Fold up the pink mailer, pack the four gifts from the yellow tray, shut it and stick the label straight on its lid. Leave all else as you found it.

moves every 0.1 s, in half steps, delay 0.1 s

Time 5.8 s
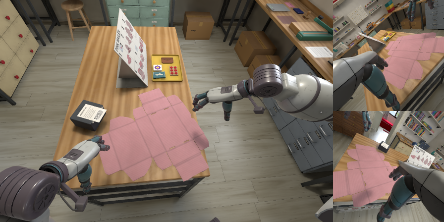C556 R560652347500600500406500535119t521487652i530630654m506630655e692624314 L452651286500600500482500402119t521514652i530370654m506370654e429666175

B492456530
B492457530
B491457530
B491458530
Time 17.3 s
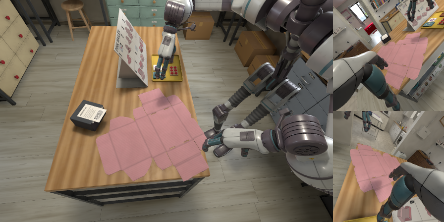C556 R511652416500600500461500408119t521487652i530630654m506630655e548624547 L567651304500600500597500478119t521514652i530370654m506370654e678666279

Lm500501500
Li498500500m500515501
Li495500500m500553484
Li493500499m502569455
Li494500499m503550447
Lm502520463
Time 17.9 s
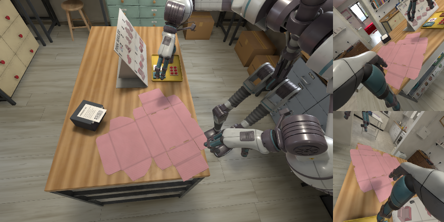C556 R511652416500600500461500408119t521487652i530630654m506630655e548624547 L567651304500600500597500478095t521514652i525371653m506426635e678666279

hold
Lm500502492
Lm500500494
R500502496500498500500t500502501i500498501m500497500 L499502502t500498501i500510502
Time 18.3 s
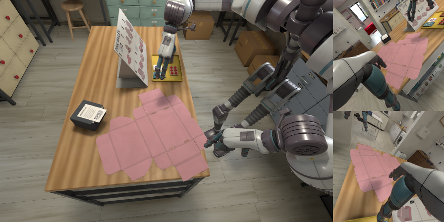C556 R511652416500600500461500408119t521487652i530630654m506630655e548624547 L567651304500600500597500478085t521514652i522371653m508446597e678666279

R498504486500494500500t500506501i500494501m500494500 L498506508500496500500t500494501i500513502
R496508471500490500500t500509501i500491501m500491500 L495512518500492500500t500491501i500514501
R492514453500482500500t500510501i500491500m500490500 L494518530500484500500t500489501i500511500
R491520437500474500500t500510500i500491500m500490500 L493524541500480500500t500489501i500510500
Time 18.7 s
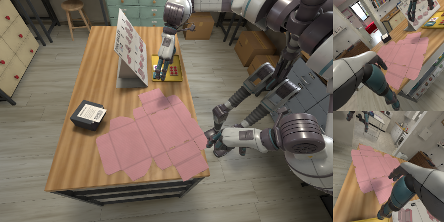C556 R510653413500600500464500407110t522493653i530622655m506624654e547627544 L566652306500600500598500480074t521509653i522384655m508446593e677667280

R492522427500470500500t500510500i500491500m500490500 L492530547500478500500t500494499i500510497
R493524425500470500500t500505500i500497500m500498500 L490530546499478502500t500496499i501510491
R493526425500470500500t499500500i500501500m500499500 L490528546499476502500t500494499i502510486
R490528426499470502500t500502500i500499500m500497500 L492528547500476500500t500491500i503509485
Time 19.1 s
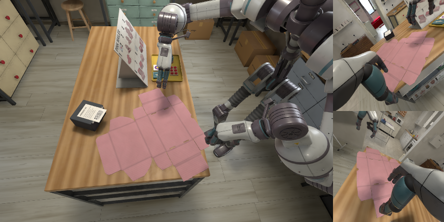C556 R509657400501600500483500401087t522505653i530612655m506613654e539638529 L564657315500600500600500495054t522497654i522399650m508446593e676672285

R489526423499470502500t500507500i500496500m500497500 L492528547500476500500t500492498i501503492
R489526423500470500500t501520500i500487501m500494500 L493530546500478500500t501491492i501503496
R492526422500470500500t500499500i500500499m500499500 L494530548500478500500t502489484
R492530427499470502500t500494500i500502500 L493530550500478500500t502489483e478538549
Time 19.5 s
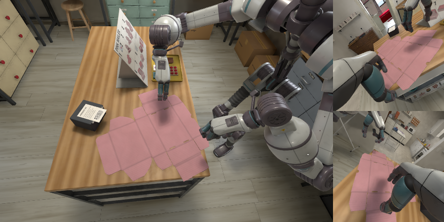C556 R507662384500600500504500400075t522513654i530607655m506610654e532645512 L563663324501600500599500511039t522486651i524407636m508446593e672678292

R494534432499470502500i500505499 L490528551500476500500t500494495i500502499e474536552
R494538436499472502500i500501500 L488526550499476502500t500495502i501507498m500500498e473532549
R497544438500472500500 L486526549499476502500t500501497i499500500m500500501
R499550439500474500500t500499500 L487530547500478500500t500500496i500499500m500500501
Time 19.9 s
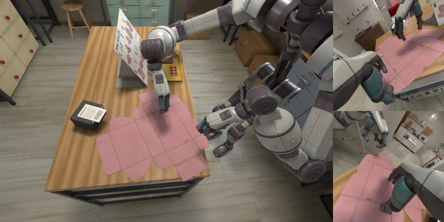C556 R505669370500600500525500403082t521507654i530610655m506610654e528649496 L561668334500600500596500528026t524475639i525412634m508446592e667685302

R498548441500476500500 L489530544500478500500t500501496i499496501
R500542446499478502500 L492526538500480500500t500499498
R502530461499484502500 L495520531500486500500i500499500
R503518477499490502500 L497512519500492500500
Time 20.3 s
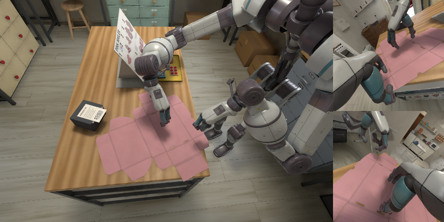C556 R505679359500600501541500409082t521507654i530610655m506610654e526653482 L559674342500600500591500542027t524475634i525410635m508446593e663690311

L500506509
R501502498
hold
hold
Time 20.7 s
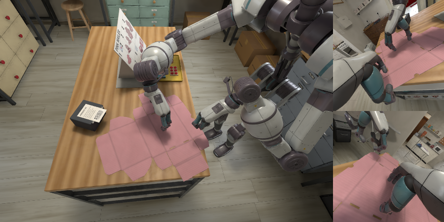C556 R505681356500600500545500411082t521507654i530610655m506610654e526653479 L558676345500600500589500545026t524474634i525410635m508446593e662691314

R500502500 L501508498499502502500
R499506502 L502516496498506504500
R499510502 L504528493496512507500
R500512500 L505536489496516509500
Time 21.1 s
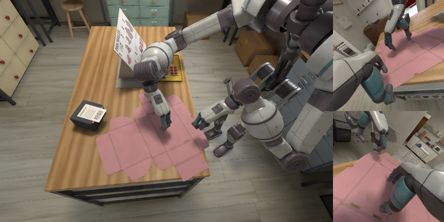C556 R505682356500600500545500411082t521507654i530610655m506610654e526654479 L558677345499600500590501544026t524474634i525410635m508446593e664691313

R500514500 L506544487496516512500
R500514500 L505544485495516513500
R499514502 L504542488496516516500
R500514500 L503538490495516520500
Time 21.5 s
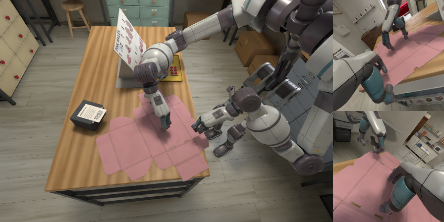C556 R505684356500600500545500411082t521507654i530610655m506610654e527655479 L559685342492600497594508534026t524474634i525410635m508446593e679689309

R500514500 L504532496495516522500
R500516500 L505528498495516527500
R500514500 L506526501496516530500
R502514501 L504528500495516529500e586466489
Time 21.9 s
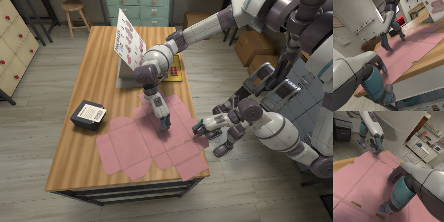C556 R505687356500600500545500411082t521507654i530610655m506610654e528656480 L559692341478597495595522523026t524474634i525410635m508446593e695684306

R501512498 L504526500495516529500e576468491
R501512498 L503526499495514527500
R500512500 L503522499498512521500
R500514500 L501514498499508515500
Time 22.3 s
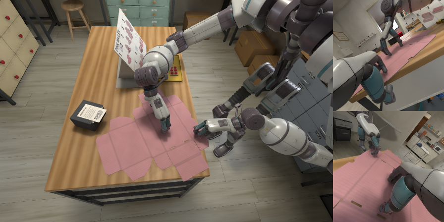C556 R505689356500600500545500411082t521506654i530609655m506609654e528657480 L559696341460592494591540512026t524474634i525410635m508446593e710679304

L501510498500504509500
L500508500
Li500502501
Rt500500499m499502501
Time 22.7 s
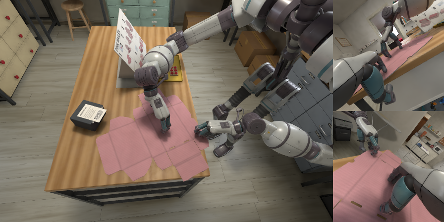C556 R505689356500600500545500411082t521506654i530609655m506609654e528657480 L559698341453588496588547508027t524474634i525408635m508446593e715677305

hold
L496506500499500502500i500503501
R498514499503500499500 L492504498498500508500
Ri501501500m499503501 L489502499498500513500
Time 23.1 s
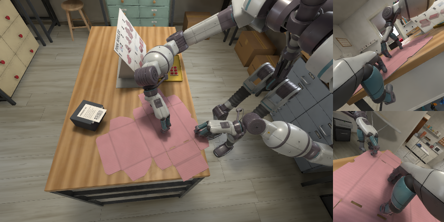C556 R505689356500600499545499411082t521506653i530609655m506609654e529657480 L559697341452588495587548508026t524474634i525409635m508446593e715677306

L487500498497500514500i500501500
Rt501501501 L487498498499500515500
Ri500501500 L487496498499500515500i500499500
Rm499504501 L487496496499500511500i500499500
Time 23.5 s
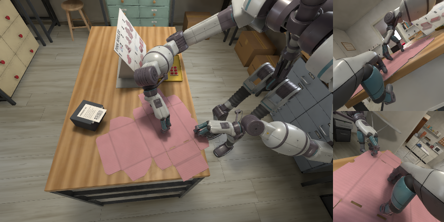C556 R505689356500600499545499411083t521506653i530610655m506609654e529657480 L557697341444583495582557508025t524474634i525411635m508446593e718679311

Ri499500500 L482500495499500506500
L481498497
Rt500501500m499505501 L485496499499500502500
L489490499
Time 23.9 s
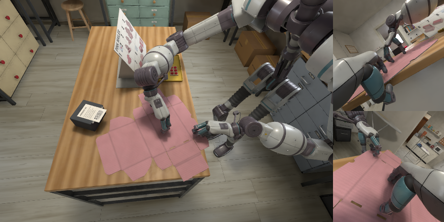C556 R505689356500600499546500411083t521506653i530610655m506609654e528657479 L554696341439579494579561507026t524474634i525410636m508446593e718681314

Ri500499500 L494486499
L496484500
L495484502
L493484501500498500500t500499499
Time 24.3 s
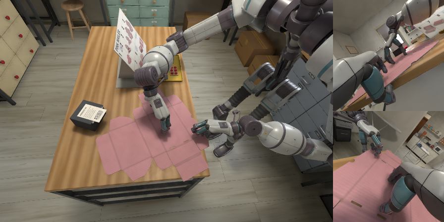C556 R505689356500600499546500411082t521506653i529610655m506609654e528657480 L553694341439579494579561507027t524475634i525410636m508446593e716682314

Rm499506502 L487480500501496498500
Ri501499500 L482480500503494495500t501497498e469508491
L478476500501494494500
L474476498500494496500t501494497
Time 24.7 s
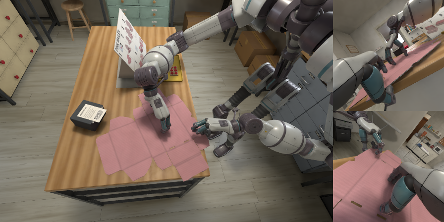C556 R505689356500600499545499411082t521506653i530609655m506608654e528657480 L552691341441580493580560509030t524478635i525410636m508446593e714683313

Rt501502500i500501500m500507501 L472478497500494496500t500492496
L470478496502494496500t500489494
Ri499501500m500507501 L474482498501494494500t500491495
L483484498501494494500
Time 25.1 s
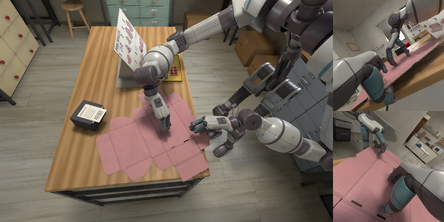C556 R505688356500600499545499411084t522507653i530610654m506612655e528656480 L549687341444582491581557512026t524475633i525410636m508446593e707685312

Rm500502500 L483480498501494494500t501495498
L480482499503494495500
Rm500501500 L479484498502494492500t501497499
L480486495502494492500
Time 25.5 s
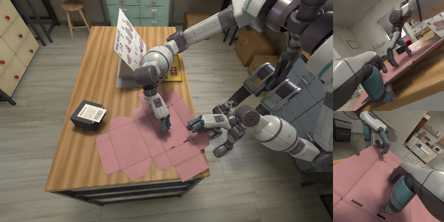C556 R505688356500600499545499411085t521506653i530610654m505613655e528656479 L546684340447584489583554516023t524472631i525410636m508446593e700687313

Rt500501501i500499501m500499500 L479486492501494494500t501499500
L480486490501492494500
Rm501498500 L479488492501492494500t501500500
Rt500503500i500499500m501500500 L478488491501494494500t501500500
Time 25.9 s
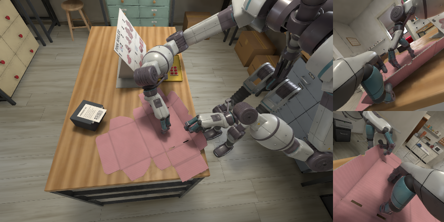C556 R505689355500600499545499411084t521506654i529609655m505613655e528656479 L543682339451586488584550520023t524472632i525410636m508446593e694689313

R501518503t500509500i501495500m500498500 L476490490504494493500
Rt500517499i501489499m500495499 L477492488504494493500t501499500
Rt501520499i501487500m500494500 L479494489501494494500t500499499
Rt501512500i500494500m500494500 L479496492501494494500
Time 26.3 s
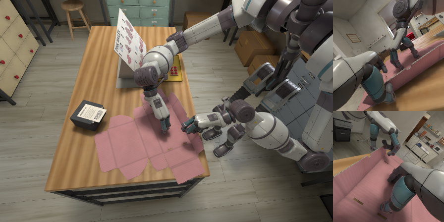C556 R505689356500600500545500411076t521511654i530605655m505611654e528656479 L540681337455589488585546524025t525473633i525410636m508446593e686691314

Rt501502500i500500501m500497500 L479496492501494494500e462504501
Rt500496500i500503500m500499500 L479500489503494495500t500500499e462504499
Rt500493500i501505500m500502500 L477502488503492495500e465504503
Rt500491500i501505500 L480504490503494495500e470504505
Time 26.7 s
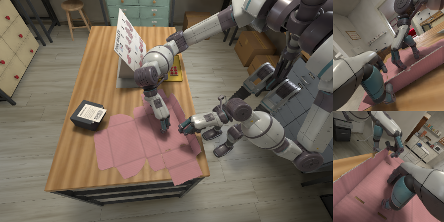C556 R505689355500600500545500411063t521520653i529601655m506606654e528656479 L537680335459590487586543528025t524474633i525410636m508446593e680692314

Rt501491500i501505500m500502500 Lt500499500
Rm500502500
Rt500494500i500505500
Rt500495500
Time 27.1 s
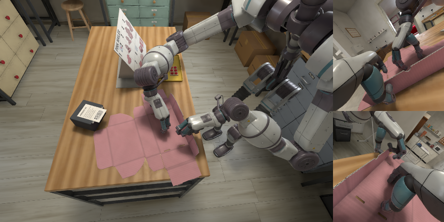C556 R505689356500600500545500411071t521513653i529603655m506607654e528656479 L535680334462591487586541530026t524474633i525410636m508446593e676692315

Rt500495500 L499502497t500499500
Ri501505500 L505502498498500504500
Rt500496500 L513502500496498509500
L522502505496498513500
L526502511495500515500t499499500
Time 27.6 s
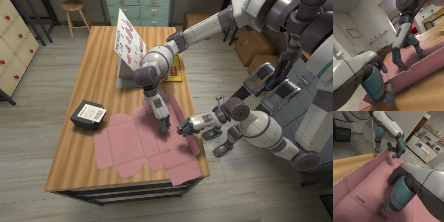C556 R505689356500600500545500411074t521511653i530605655m506608654e528656479 L536680334460590485585543530026t525474633i525410636m508446593e679692316

Ri500504500 L522502518496500513500
L515502523496500512500
L510504530497500510500
L506504532496500509500
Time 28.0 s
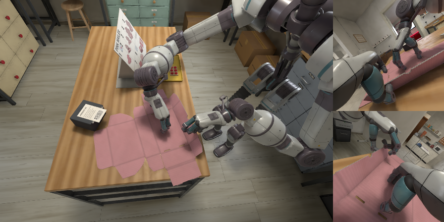C556 R505689356500600500545500411076t521510653i530605654m506608654e528657480 L540680337451586483581552529025t524474634i525410636m508446593e689693320

L504504529496500507500
L501506521497500505500t500500499
L499504511
hold
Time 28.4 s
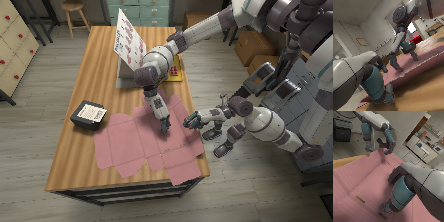C556 R505689356500600500545500411076t521510653i530605654m506608654e528656479 L541681343447582481578557527025t524474633i525410636m508446593e692695327

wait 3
L498502499t500500501
L496502498
hold
hold
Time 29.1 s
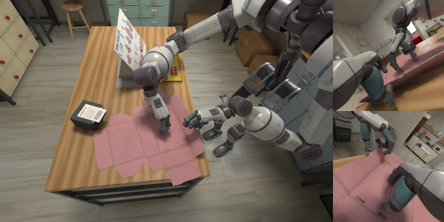C556 R505689356500600500545500411076t521510653i530605654m506608654e528656479 L541681343446582480577557527026t524474633i525410636m508446593e692696328

L498502499
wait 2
L508504502t500500499e513496497
L519508507e524496501
L529510514e536496509
L533508519e538496513
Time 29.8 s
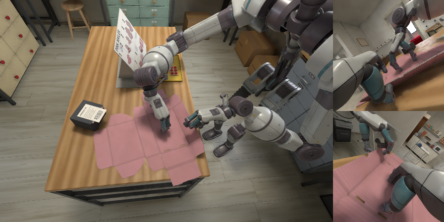C556 R505689356500600500545500411076t521510653i530605654m506608654e528656479 L543682344446582480578557527026t524474633i525410636m508446593e694695327

L530504524500508500500e538490496
L525502530500516500500e531482473
L519496534500524500500e522476448
L513492536500528500500t500500501e512468432
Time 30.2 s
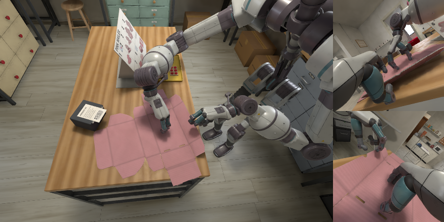C556 R505689356500600500545500411076t521510653i529605654m505608654e528656479 L549683349445582483579557523026t524474633i525410636m508446593e701693327

L509490536500532500500
L507490539502532501500
L506492532503528499500
L504494524503522499500
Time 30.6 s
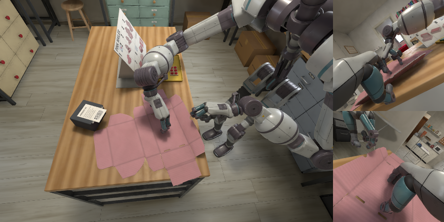C556 R505689356500600500545500411076t521510653i530605654m506608654e528656479 L551680357443582494581558507026t524474634i525410636m508446593e703687314

L501496512
hold
hold
L498502499
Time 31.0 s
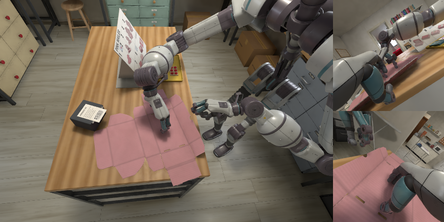C556 R505689356500600500545500411076t521510653i530605654m506608654e528656479 L552680361443582500582557500026t524474634i525410636m508446593e702684308

hold
Lt505498501i500495502m500500501
Lt532481503i499475508m500500518
Lt555457494i502450506m497464555
Lt554436476i509430487m497399551
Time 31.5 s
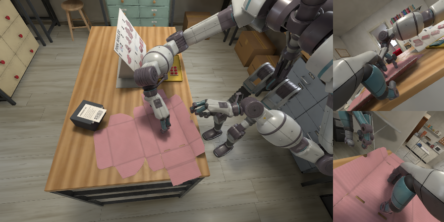C556 R505689356500600500545500411076t521510653i530605654m506608654e528656479 L552680361443582500582557500024t546464638i524392643m508447607e702683307

Lt525427461i512447480m499377512
Lt493439463i510474485m501413480
Lt484466478i505490491m501466479
Lt492490492i500500501m501494494
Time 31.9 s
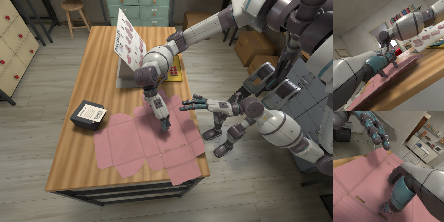C556 R505689356500600500545500411076t521510653i530605654m506608654e528656479 L552680361443582500582557500034t584379595i536328626m506320635e702683307

Lt497509508i492526521m500523514
Lt492526516i489566534m499581520
Lt478542515i491598524m501616480
Lt464551502i497577508m503592448
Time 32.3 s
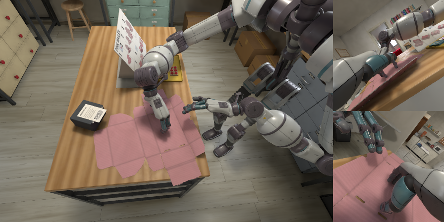C556 R505689356500600500545500411076t521510653i530605654m506608654e528656479 L552680361443582500582557500000t570393606i526375654m505379654e702683307

Lt466543492i501542497m503540450
Lt479526493i501512498
Li500504499m500502492
Lt493503496m500500494
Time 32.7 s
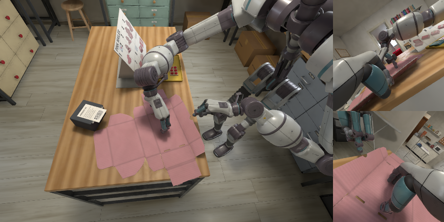C556 R505689356500600500545500411076t521510653i530605654m506608654e528656479 L552680361443582500582557500000t535444605i525433656m509446598e702683307

L497508505499500502500i500504499
L495520515499500506500t498501498i501504499
L492530521500500509500t499500498i501504499
L487530521501500512500t499500498
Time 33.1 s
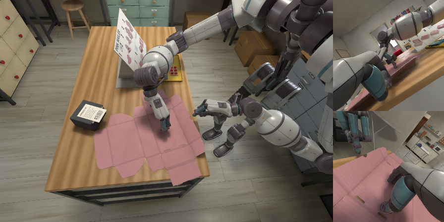C556 R505689356500600500545500411076t521510653i530605654m506608654e528656479 L552682363441580500580559499000t530446602i526438654m508446593e703684310

L481526515501500512500
L473520509500500509500
L467512499501500507500
L464500491501500507500
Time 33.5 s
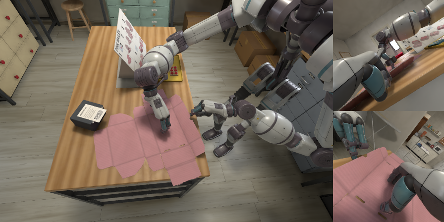C556 R505689356500600500545500411076t521510653i530605654m506608654e528656479 L547686365435576500576565499000t530446600i526439654m508446593e705688318

L468492488499500506500
L479486489500500504500
L482486491500500504500
L484486492500500504500
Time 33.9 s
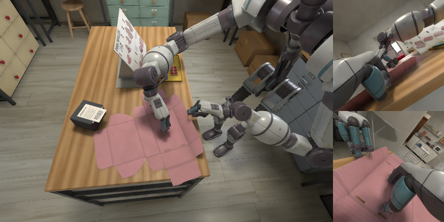C556 R505689356500600500545500411076t521510653i530605654m506608654e528656479 L542684363432574500574568500000t530446600i526440654m508446593e701690319

L481488493500500504500i499500500e485500490
L481488493500500504500e483500489
L479492492500500504500e485502495
L479494492500500504500e486506502
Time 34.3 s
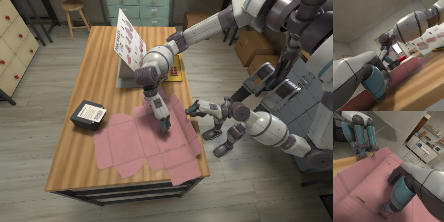C556 R505689356500600500545500411076t521510653i530605654m506608654e528656479 L539682362430571500571570499000t530446600i526441653m508446593e698690317

L479496492501500503500
L478496491501500503500i499498501
L476496490i499497501
L476498490
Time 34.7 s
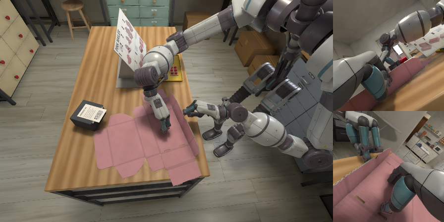C556 R505689356500600500545500411077t521510653i529605654m505608654e528657479 L535680361428570500570572499000t530446600i526443653m508446593e695691317

L476500490i499495501
L476500490
L474502489i499494502
L476506490
